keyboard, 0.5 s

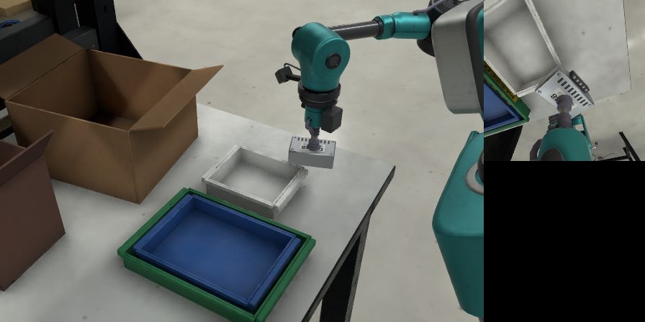R 126 546 766, 0 100 0, 66 0 75, 0. Camera 642, 0 60 80, 100 0 0

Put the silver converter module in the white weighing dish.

> a63 f3 s3 e11
